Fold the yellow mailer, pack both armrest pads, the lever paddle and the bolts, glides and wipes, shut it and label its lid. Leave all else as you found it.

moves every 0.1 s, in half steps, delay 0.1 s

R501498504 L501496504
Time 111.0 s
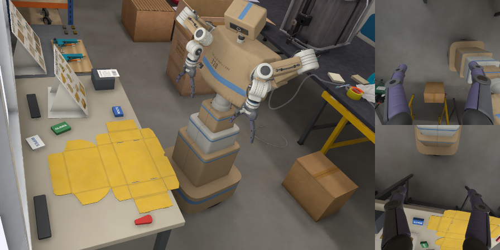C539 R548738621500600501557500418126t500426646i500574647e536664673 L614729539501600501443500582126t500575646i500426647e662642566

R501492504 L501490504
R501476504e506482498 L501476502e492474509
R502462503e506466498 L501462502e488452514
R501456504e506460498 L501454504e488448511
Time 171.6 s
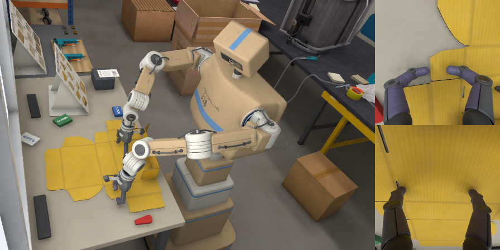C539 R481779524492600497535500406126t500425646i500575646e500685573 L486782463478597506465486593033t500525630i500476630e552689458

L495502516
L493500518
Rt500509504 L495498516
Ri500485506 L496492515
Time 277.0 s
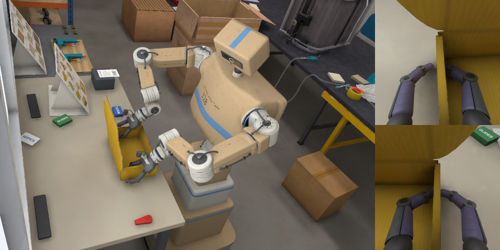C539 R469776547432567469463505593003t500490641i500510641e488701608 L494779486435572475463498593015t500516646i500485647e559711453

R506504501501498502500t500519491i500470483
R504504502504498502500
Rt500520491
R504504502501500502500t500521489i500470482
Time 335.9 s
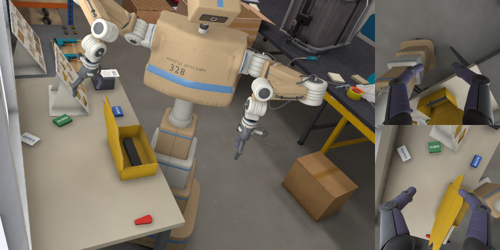C539 R439704530486597520572496569089t500447646i500553647e427615562 L601724496499600500482500402059t500538646i500463646e652643507

R452580539498492504500
R456584541498492504500
R458586541498492504500
R457588542498492504500
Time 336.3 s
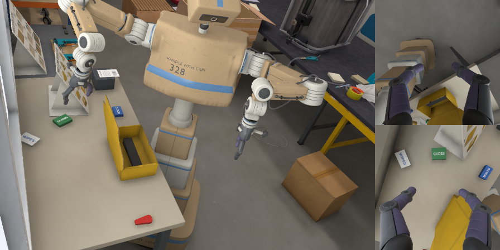C539 R426724538483597518567498574090t500446646i500553647e417627566 L601724496499600500482500402059t500538646i500463646e652643507

R457590542498492504500
R457588542498492504500
R460586543498492504500
R463578540498492504500e481566534
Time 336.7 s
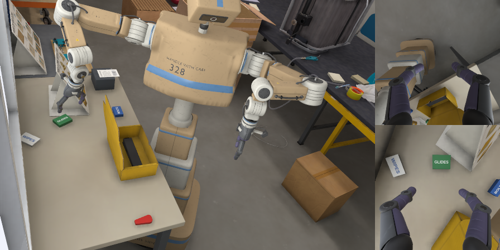C539 R416744547481597517563499578090t500446646i500554647e409644572 L601724496499600500482500402059t500538646i500463646e652643507

R468566534498494501500e485558534
R476544525498496501500e492538523
R485522514e495520516
R495508506
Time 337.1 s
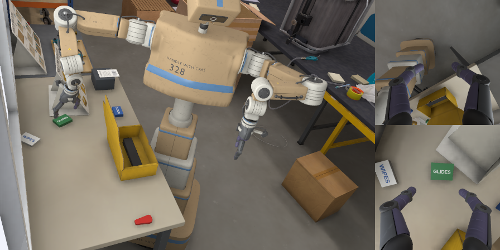C539 R410756553479596517560499580090t500446646i500554647e406655578 L601723497499600500482500402059t500538646i500463646e652643507

R498500504498498501500
hold
hold
hold
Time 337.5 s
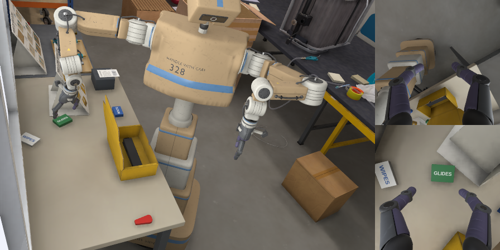C539 R409758554479596515559500581090t500446646i500554647e405657580 L601724496499600500482500402059t500538646i500463646e652643507

hold
hold
R506496501
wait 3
R499528518500502500500e500518503 Le499502498
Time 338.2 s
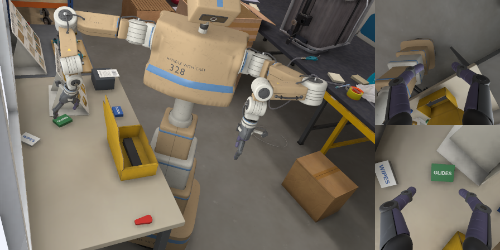C539 R409758554479596515559500581090t500446646i500554647e405657580 L601724496499600500482500402059t500538646i500463646e651643507

R494560535e500534510
R488566537500502500500e500536513
R485562534498502501500e502534509
R488554527e501524504
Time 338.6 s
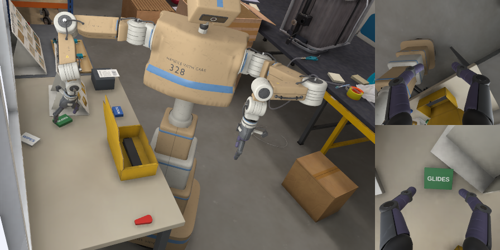C539 R407770560479596517560499580090t500446646i500554647e405663582 L601723497499600500482500402059t500538646i500463646e652643507

R489542518e502518499
R494524512e502512499
Re500504503
hold
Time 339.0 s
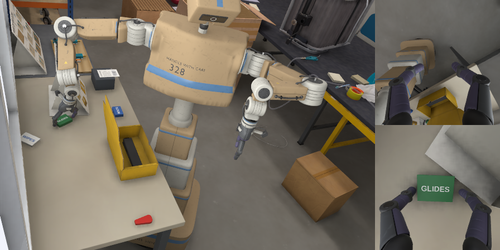C539 R405778563479596516560500580090t500446646i500554647e406667582 L601724496499600500482500402059t500538646i500463646e652643507

hold
hold
Rt500509500i500495500
hold
Rt500507500i500495500
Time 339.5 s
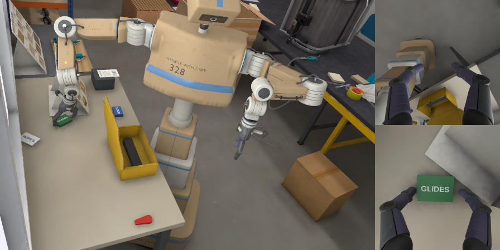C539 R405778564479596516560500580090t500447646i500553647e406667582 L601724496499600500482500402059t500538646i500463646e652643507

Rt500496500i500495500
Ri500495500
Rt500496500i500498500
Rt500509500i500486499
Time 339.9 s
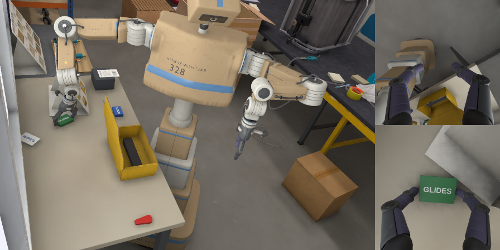C539 R405778564479596516560500580079t500452646i500547647e406667582 L601724496499600500482500402059t500538646i500463646e652643507

Rt500506500i500498500
Rt500506500i500493500
Rt500511499i500485498
Rt500515499i500477497
Rt500513499i500480497
Rt500516498i500477496
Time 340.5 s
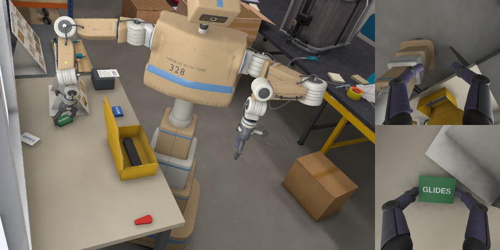C539 R405778564479596516560500580069t500455646i500541646e406667582 L601724496499600500482500402059t500538646i500463646e652643507

Rt500527495i500463490
R503496500t500535492i500453483
R505486496i500452483
R508470491t500535492i500451482e498498511
R517448482t500533492i500453483e499494508
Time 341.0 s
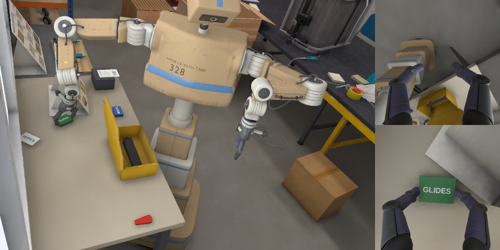C539 R405777563479596516560500580067t500457646i500540646e406667582 L601724496499600500482500402059t500538646i500463646e652643507

R525432474i500454484e498482494
R529424466t500531493i500455485
R528430467
R517458480i500456486
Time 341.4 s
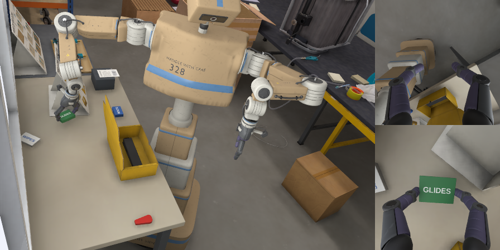C539 R409766558479597515560501580067t500457646i500540646e405664583 L601724497499600500482500402059t500538646i500463646e652643507

R505484494
hold
R501496502
R504490499t500530494i500457486
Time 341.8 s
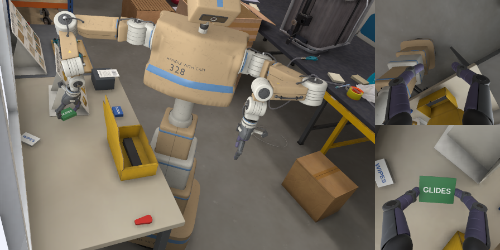C539 R411759554479596516560501580067t500457646i500540646e405663582 L601724496499600500482500402059t500538646i500463646e651643507

R518464487500504500500
R529438476502506499500e504468469 Le499502498
R536420471502506499500e509438458 Le499502498
R536408468500508500500e515418454
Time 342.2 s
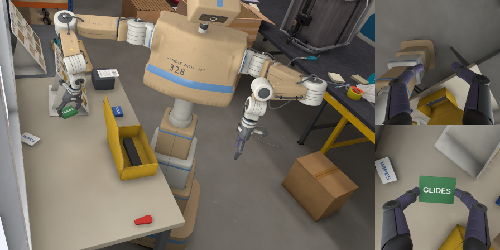C539 R414754552479597516562500579067t500457646i500540646e406660579 L601723497499600500482500402059t500538646i500463646e652643507

R538404467500510500500e524412452
R543404468502510499500e529412456
R544408469502508499500e534420462
R540410467502508499500e538424467
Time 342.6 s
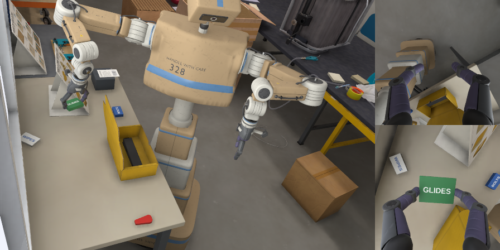C539 R423733544481597516567501574067t500457646i500540646e410642570 L601724496499600500482500402059t500538646i500463646e651643507

R539410466502508499500e543426470
R542408463502510499500e548422474
R546412468502510499500e558420477
R551418472502508499500e564420482
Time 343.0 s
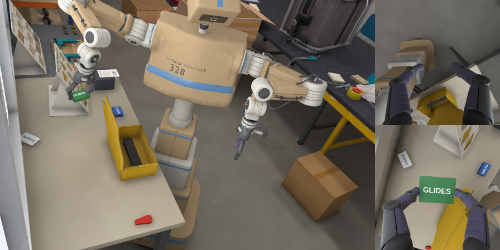C539 R431713536482597518571500570067t500457646i500540646e418625565 L601724496499600500482500402059t500538646i500463646e652643507

R560428480502508499500e561436484
R569438486502508499500e552454483
R582454493500510500500e548468477
R592470499500510500500e548476471
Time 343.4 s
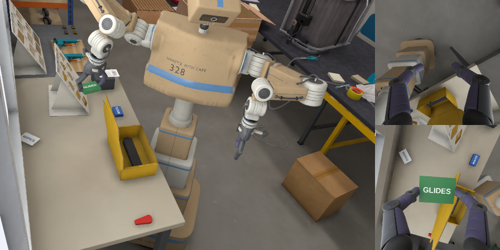C539 R444698530483597519576500566067t500457646i500540646e431611562 L601724496499600500482500402059t500538646i500463646e652643507

R600478503502510499500e552480469
R603482508502510499500e553484468
R599490508502510499500e551490464
R595504506502510499500
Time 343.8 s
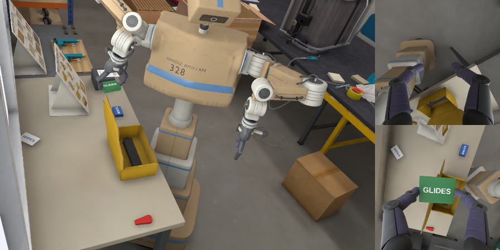C539 R465692530483596521580501560067t500457646i500540646e442606556 L601724496499600500482500402059t500538646i500463646e652643507

R586522501500510497500
R569542496500510497500
R556560491500510497500
R542576489500508497500
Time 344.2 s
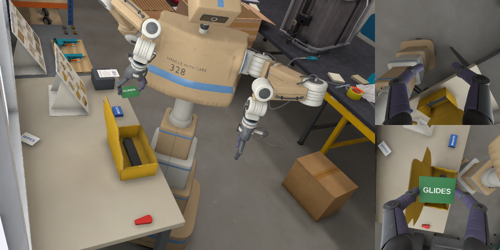C539 R482695530484596522584501555067t500457646i500540646e452607546 L601724496499600500482500402059t500538646i500463646e652643507

R532588486499508498500
R528598481498508497500
R523600478498508497500
R522600476498508497500
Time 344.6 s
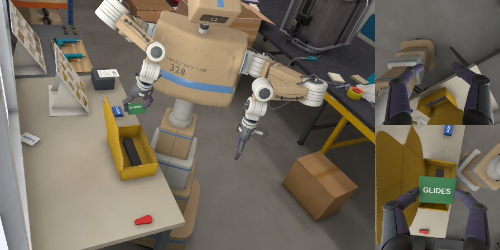C539 R491716526486596524588501548067t500457646i500540646e459620532 L601724496499600500482500402059t500538646i500463646e652643507

R522598476497508500500
R524598479497508500500
R522592483496508498500
R519584486496508498500
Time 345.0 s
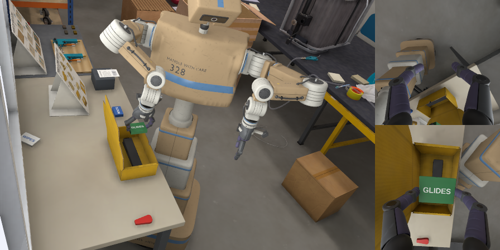C539 R497738520487596525590501543067t500457646i500540646e466637523 L601724496499600500482500402059t500538646i500463646e652643507

R513562488
R507538492499504498500e515528494
R502518496
R499506498
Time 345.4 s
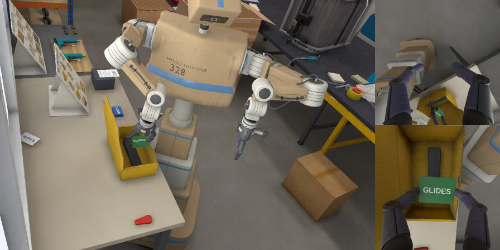C539 R500752517489596525592500539067t500457646i500540646e471648519 L601724496499600500482500402059t500538646i500463646e652643507

R497502500497500500500
hold
hold
hold
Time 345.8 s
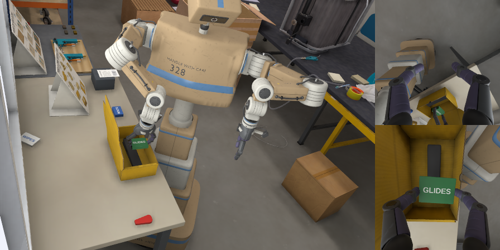C539 R500753517489596524592501538067t500457646i500540646e471649519 L601724496499600500482500402059t500538646i500463646e652643507

hold
R498496504
R496498505
R495498504
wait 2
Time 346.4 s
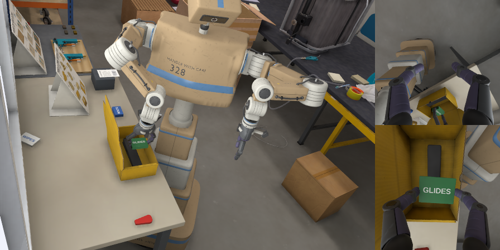C539 R500753517489596524592501538067t500457646i500540646e471649519 L601724496499600500482500402059t500538646i500463646e652643507

R497502502
R493526500e494530495
R489548498e492556493
R486556498500498500500e498560497
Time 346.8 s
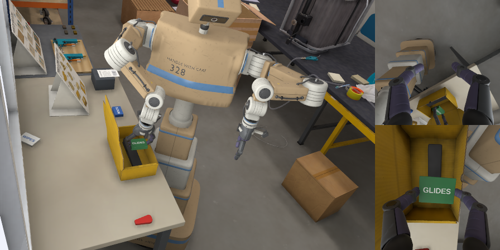C539 R500754517489596524592501538067t500457646i500540646e470651519 L601724496499600500482500402059t500538646i500463646e652643507

R487552500e498552501
R493546500e501548502
R498538501e502542503
R500520503
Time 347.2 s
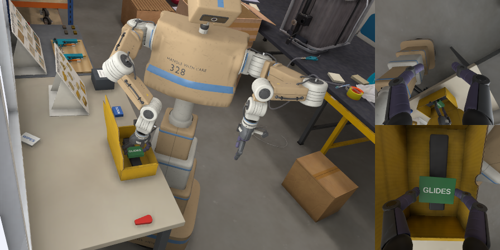C539 R497766516489596525592500539067t500457646i500540646e470663519 L601724496499600500482500402059t500538646i500463646e652643507

Rt500523496i500466491
Rt500508500i500488499
Rt500499500i500501500
Rt500497500i500503500
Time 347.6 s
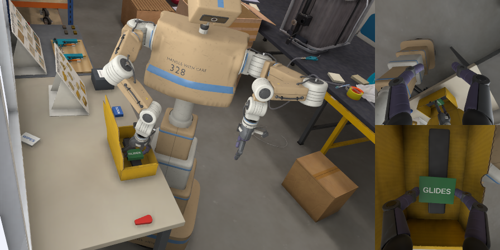C539 R497771516489596524592500539069t500456646i500541646e470666519 L601724496499600500482500402059t500538646i500463646e652643507

Rt500495500i500504500
Rt500491500i500510500
Ri500509500
Rt500497500i500506500
